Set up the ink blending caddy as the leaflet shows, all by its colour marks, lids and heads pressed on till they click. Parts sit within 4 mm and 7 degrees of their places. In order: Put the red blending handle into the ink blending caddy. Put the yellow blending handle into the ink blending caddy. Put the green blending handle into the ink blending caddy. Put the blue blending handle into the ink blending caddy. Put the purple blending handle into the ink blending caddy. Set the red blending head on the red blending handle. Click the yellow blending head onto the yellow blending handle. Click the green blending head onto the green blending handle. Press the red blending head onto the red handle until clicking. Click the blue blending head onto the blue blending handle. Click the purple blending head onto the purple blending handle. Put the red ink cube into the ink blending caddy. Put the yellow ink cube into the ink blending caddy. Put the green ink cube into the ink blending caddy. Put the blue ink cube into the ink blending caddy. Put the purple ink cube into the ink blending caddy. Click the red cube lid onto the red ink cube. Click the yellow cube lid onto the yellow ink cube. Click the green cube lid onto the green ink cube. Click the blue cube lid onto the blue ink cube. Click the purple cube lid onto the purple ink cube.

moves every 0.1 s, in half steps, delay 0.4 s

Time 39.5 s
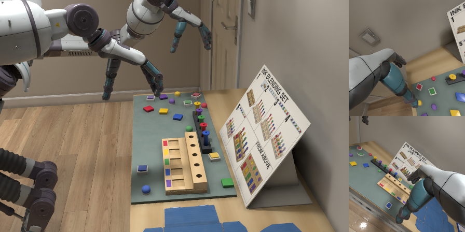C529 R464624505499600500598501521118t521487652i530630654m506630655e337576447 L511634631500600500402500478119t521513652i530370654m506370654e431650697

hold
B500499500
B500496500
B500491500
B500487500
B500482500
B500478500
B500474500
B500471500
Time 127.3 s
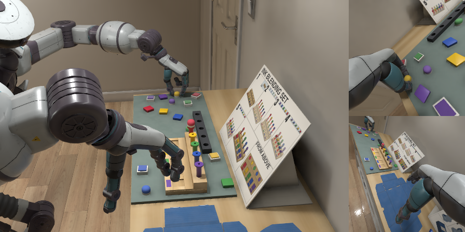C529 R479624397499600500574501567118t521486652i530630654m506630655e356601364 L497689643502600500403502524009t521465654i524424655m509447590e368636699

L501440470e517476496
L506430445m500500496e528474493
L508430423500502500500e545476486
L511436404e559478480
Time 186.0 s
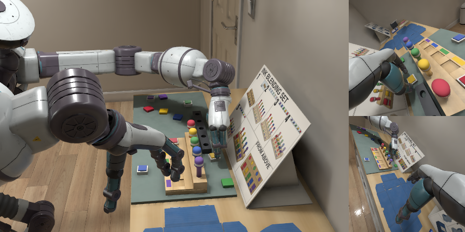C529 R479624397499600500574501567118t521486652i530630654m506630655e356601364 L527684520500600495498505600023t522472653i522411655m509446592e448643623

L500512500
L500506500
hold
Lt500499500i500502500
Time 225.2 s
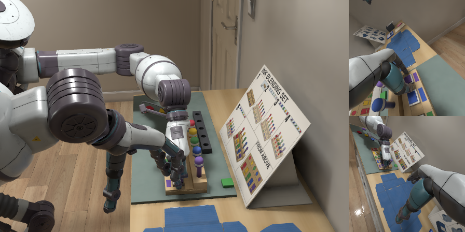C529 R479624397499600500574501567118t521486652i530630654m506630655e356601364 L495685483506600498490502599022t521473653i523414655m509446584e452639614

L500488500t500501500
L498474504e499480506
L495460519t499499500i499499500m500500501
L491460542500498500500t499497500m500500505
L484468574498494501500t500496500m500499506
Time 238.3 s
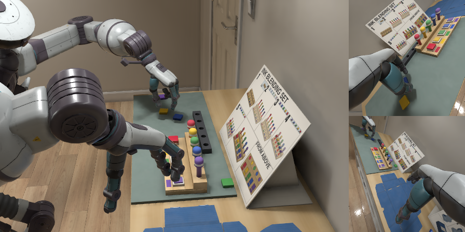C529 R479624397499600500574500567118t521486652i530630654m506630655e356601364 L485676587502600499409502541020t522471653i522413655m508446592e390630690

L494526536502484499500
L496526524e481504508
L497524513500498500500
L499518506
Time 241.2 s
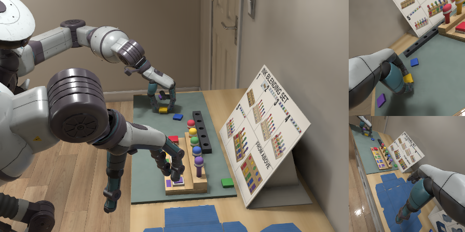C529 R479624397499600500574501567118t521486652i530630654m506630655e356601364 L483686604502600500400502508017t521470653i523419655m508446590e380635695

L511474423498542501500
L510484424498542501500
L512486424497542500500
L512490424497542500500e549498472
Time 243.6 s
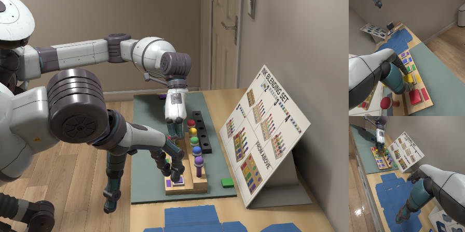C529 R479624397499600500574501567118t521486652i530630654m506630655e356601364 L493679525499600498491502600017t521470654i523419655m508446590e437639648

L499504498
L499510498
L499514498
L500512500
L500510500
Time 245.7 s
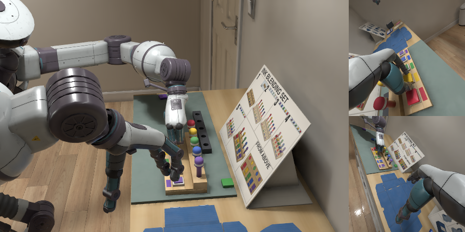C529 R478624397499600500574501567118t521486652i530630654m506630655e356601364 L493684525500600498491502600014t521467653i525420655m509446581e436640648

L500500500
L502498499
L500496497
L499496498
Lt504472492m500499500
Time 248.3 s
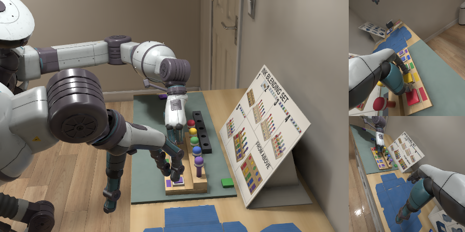C529 R479624397499600500574501567118t521486652i530630654m506630655e356601364 L493684525500600498491502600020t521470653i525415655m509444579e437640648

L545410454500498500500t500497500i498499500m500502509e535446439
L563434435m500500507e544460416
L575464424m500500506e545474405
L583492418500498500500i499500500m500500503e545488395
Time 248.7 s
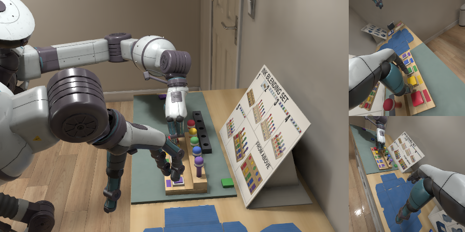C529 R479624398499600500574501567118t521486652i530630654m506630655e356601364 L494675524500600498490502600024t522474653i525414655m509444580e438636647

L587502417500496500500m500500502e539494391
L584522417e536504387
L581538419500498497500m500499501e528516390
L575562427500498497500e522526398
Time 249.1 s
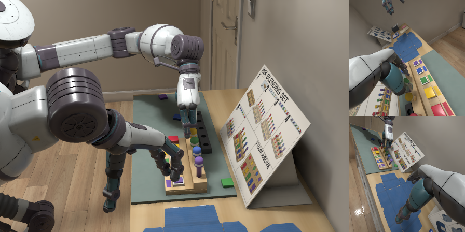C529 R478624397499600500574501567118t521486652i530630654m506630655e356601364 L505661513500600498490502599021t522471653i523413655m509446590e446628632

L564578439500496497500m500500501e516534411
L547582456e510520437
L529574473e503512466
L514558488e503514485
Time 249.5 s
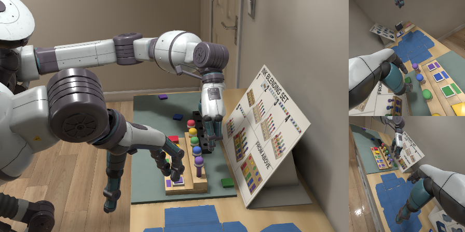C529 R479624397499600500574501567118t521486652i530630654m506630655e356601364 L522664496499600498488502599021t522471653i522413655m509446592e453628609

L507544496e499518498
L502528499
L500520500
hold
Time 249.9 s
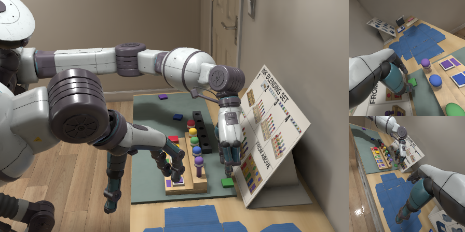C529 R479625397499600500574501567118t521486652i530630654m506630655e356601364 L532678486499600499487501599021t522471653i522413655m509446593e455632594

hold
hold
L503510500
L504518502499500498500
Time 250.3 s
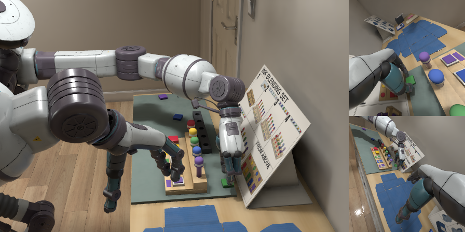C529 R479624397499600500574501567118t521486652i530630654m506630655e356601364 L532685486500600498487502599021t522471653i522413655m509446593e455635594

L503522500
L501518502
L500514500
L500510500
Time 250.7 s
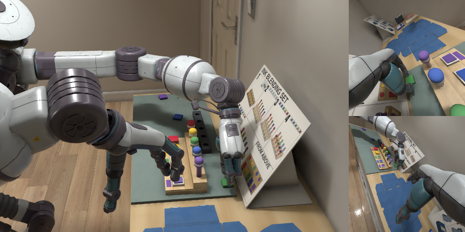C529 R479624397499600500574501567118t521486652i530630654m506630655e356601364 L533686486500600498487502599021t522471653i522413655m509446593e455635594

L500506500
Lt500498500i501503500
Lt500496500i501505500
hold
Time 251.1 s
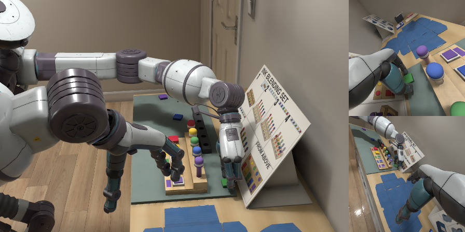C529 R479624397499600500574501567118t521486652i530630654m506630655e356601364 L533690486500600498487502599021t522471653i522413655m509446593e455638594

Li500505500
Lt500500501i499500500
Lt500499500i500501500m500500499
L499504498m500500498
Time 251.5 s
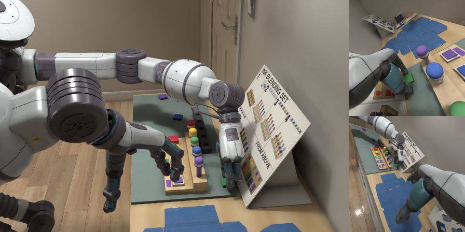C529 R479624397499600500574501567118t521486652i530630654m506630655e356601364 L533690486500600498487502599018t521470653i523417655m509446593e455638594

L500500500t500497499i500503499m500500497
L500492500
L500480500
L497462500i500502500m500500499
L494442502e501466504
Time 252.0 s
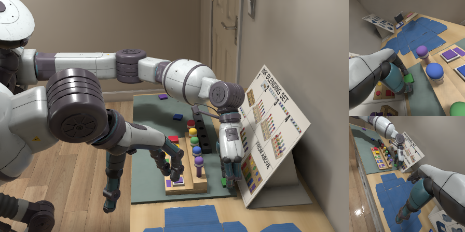C529 R479624397499600500574501567118t521486652i530630654m506630655e356601364 L533689486500600498487502599018t521470653i523418655m509446592e455638594

L486422509e498450517
L476404518e496442532
L458400527e493444550
L443404538500502500500e489448564
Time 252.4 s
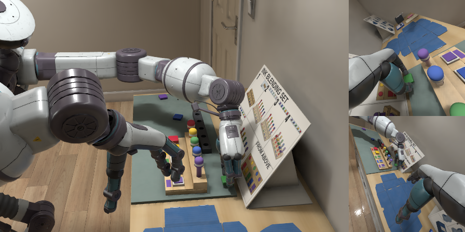C529 R479624397499600500574501567118t521486652i530630654m506630655e356601364 L533686486500600498487502599017t521469653i523418655m509446590e455636594

L428420548e480458585
L414444556e474468597
L406478563500502503500e469486604
L405510564e468502599
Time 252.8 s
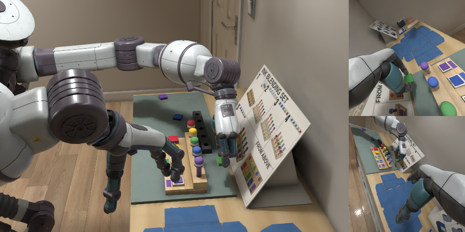C529 R479624397499600500574501567118t521486652i530630654m506630655e356601364 L528669489501600498487502599017t521469653i523418655m509446589e454626601

L413544558
L425574550501502504500
L443588538e478546558
L465584524500502503500e484542540
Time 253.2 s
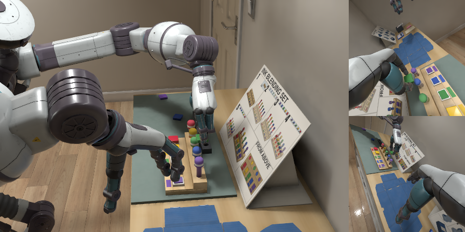C529 R479624397499600500574500567118t521486652i530630654m506630655e356601364 L512656499502600498487502599017t521469653i523418655m509446589e450619619

L482568513e491534521
L493548504e496526508
L498532501
L500522500
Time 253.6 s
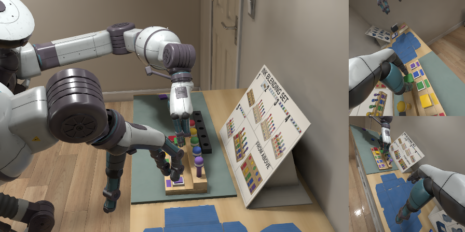C529 R479624397499600500574500567118t521486652i530630654m506630655e356601364 L497668510501600498488502599017t521469653i523418655m509446589e444625636

L500512500
hold
hold
hold
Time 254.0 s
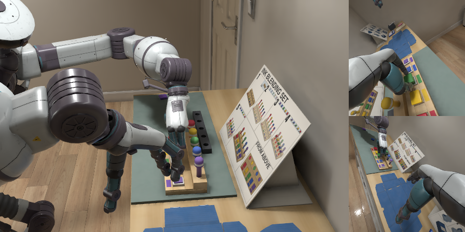C529 R479624397499600500574501567118t521486652i530630654m506630655e356601364 L494679511501600498489502599017t521469653i523418655m509446589e442630638

L500508500
L500514500
L500516500
L500512500
hold
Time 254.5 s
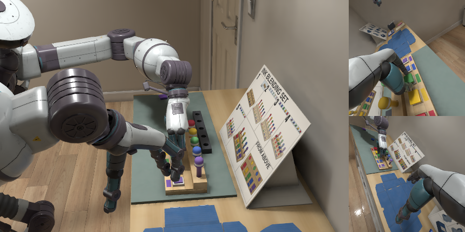C529 R479624397499600500574501567118t521486652i530630654m506630655e356601364 L494680511500600498489502599017t521469653i523418655m509446589e442631638

hold
hold
L502506499t501496500i501505499
Lt502487498i502513497m500500499
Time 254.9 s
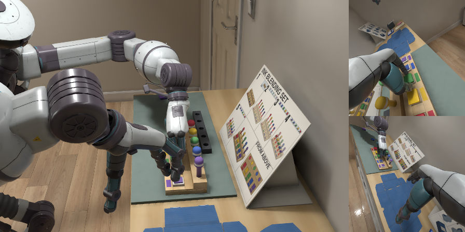C529 R479624397499600500574501567118t521486652i530630654m506630655e356601364 L494683511500600498489502599017t521469653i523418655m509446589e442633638

L500508500t503478494i504522493m500500496
L500508500t503471492i504527491
L500510500m500500496
L500512500t503472492i504527490m500500496
Lm500500496
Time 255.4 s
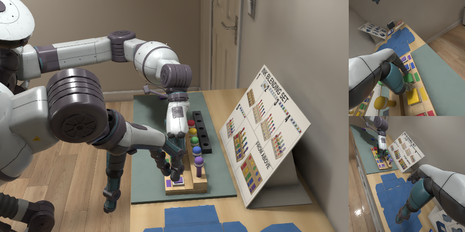C529 R479624397499600500574501567118t521486652i530630654m506630655e356601364 L494683511500600498489502599016t521469653i523419655m509446589e442633638

L500512500501502502500m500500496
hold
Lm500499498
hold
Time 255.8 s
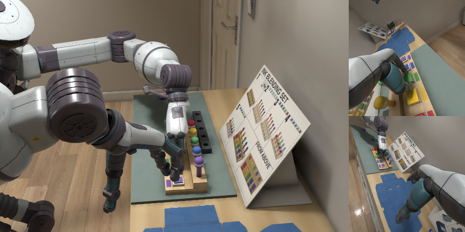C529 R478624397499600500574501567118t521486652i530630654m506630655e356601364 L494684511501600498489502599014t521468653i523420655m509446584e442633638

L500510500
L500506500
L500504500t502486497i502514496
Lt500499500i500501500
Lt500501500i500499500
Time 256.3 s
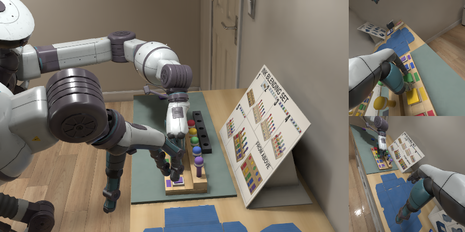C529 R478624397499600500574501567118t521486652i530630654m506630655e356601364 L494684511500600498490502599015t521468653i523420654m509445579e443633638

hold
Lt500501500i500500499
Li500499500
Lt500503500i499497500
hold
L501496502t501504500i500499500
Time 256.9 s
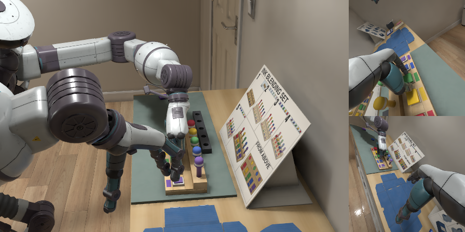C529 R479624397499600500574501567118t521486652i530630654m506630655e356601364 L494684511500600498490502599018t521470653i523418654m509445579e443633638

L501484502e500484500
L502462509500498500500
L501440523t500502500
L500430544499488498500t500499500i500499500m500501502
L500434568500474500500t500498500i500498500m500501507e464452559
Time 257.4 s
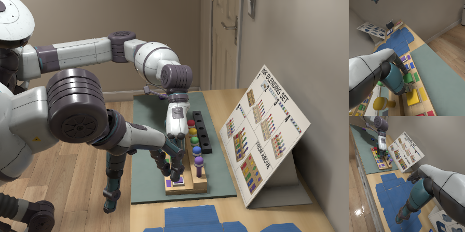C529 R479624397499600500574501567118t521486652i530630654m506630655e356601364 L494683511500600499490501599021t521471653i523415655m509445579e443632638

L501444585500464500500t500497500m500500507e449450576
L502458592500460500500m500500508e443458579
L503472591500460500500m500500507e441464576
L503482591500460500500m500501504
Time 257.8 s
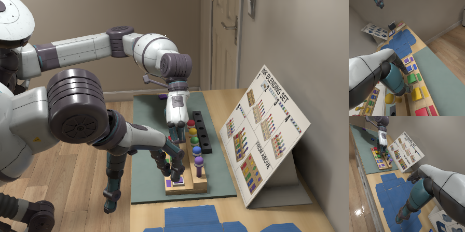C529 R479624397499600500574501567118t521486652i530630654m506630655e356601364 L494674515500600498487502599023t522474653i523415655m509445580e441628641

L505486590500458500500m500500503
L503492591500458500500
L503498591500460500500e441484557
Re498494501 L502504592501460502500e441484552
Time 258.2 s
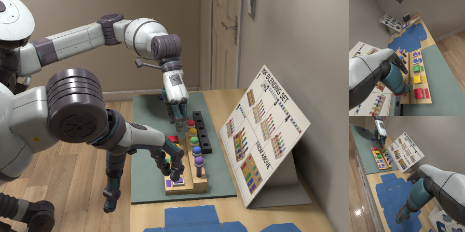C529 R479624397499600500574500567118t521486652i530630654m506630655e356601364 L495665533501600498461502592021t522471653i523414655m509446590e430619656

L503508591501460502500e443486547
L503510591502458499500
L500522591502458499500
L503528591502460499500
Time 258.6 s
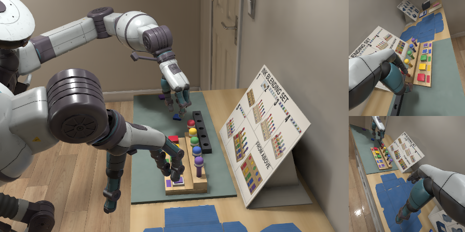C529 R479624397499600500574500567118t521486652i530630654m506630655e356602364 L496663551502600498437502577020t522471653i523413655m509446593e418615669

L505538590501460502500e453510534
Re502502499 L505550590501460502500
L502558577502466499500
L499566558502480499500
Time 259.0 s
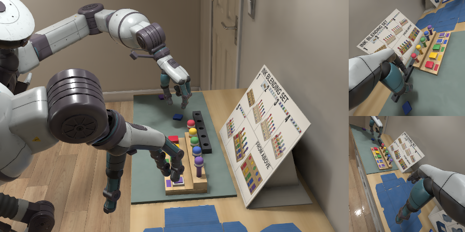C529 R479624397499600500574500567118t521486652i530630654m506630655e356601364 L496665569502600499417502556020t522471653i523413655m509446593e407614679

L502554537502492499500
L501544520501498502500e491516508
L501530507e500504500
L500520500
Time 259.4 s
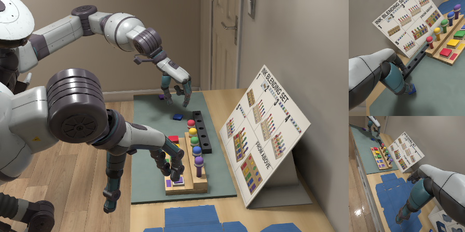C529 R479624397499600500574500567118t521486652i530630654m506630655e356601364 L497675587502600499405502532020t522471653i523413655m509446593e398619685

L500512500
hold
hold
hold
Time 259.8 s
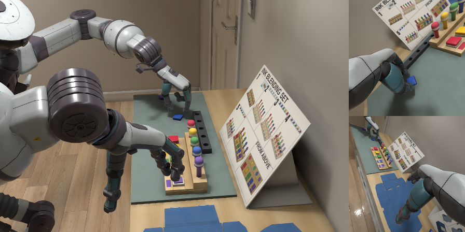C529 R479624397499600500574501567118t521486652i530630654m506630655e356601364 L497684592502600500404502528020t522471653i523413655m509446593e395622687

hold
L499510498
L499518498500498500500
L500522500
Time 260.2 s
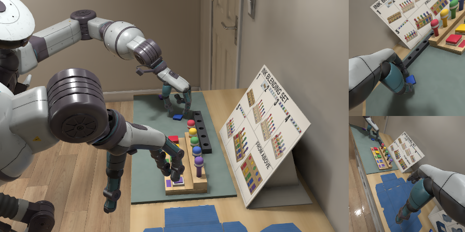C529 R479624397499600500574501567118t521486652i530630654m506630655e356601364 L497685592502600500404502529020t522471653i523413655m509446593e395623687

L502518499
L502514499
L500510500
hold
Lt500499500i500501500
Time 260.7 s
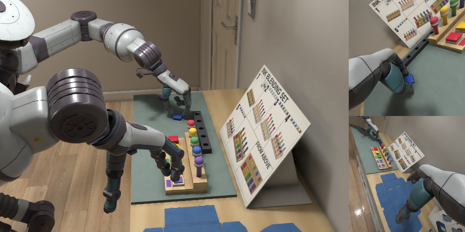C529 R479624397499600500574501567118t521486652i530630654m506630655e356601364 L497688592502600500404502528020t522471653i523413655m509446593e396624687

L500506500t499496500i500504500
hold
Li500504500
Lt500496500i500504500
